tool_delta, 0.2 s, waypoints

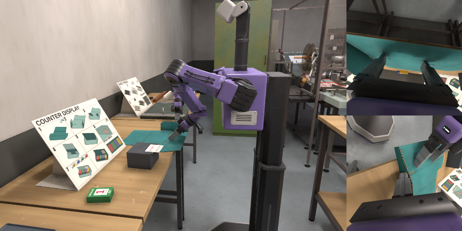R 10 441 1404, -13 80 -58, -15 -59 -79, 0. L -11 473 1270, -69 69 20, -28 0 -96, 94. Base. Camera 1374, -1 27 96, 100 3 0

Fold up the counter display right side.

R487512511502502502500 L506502508500502500500 B500500500
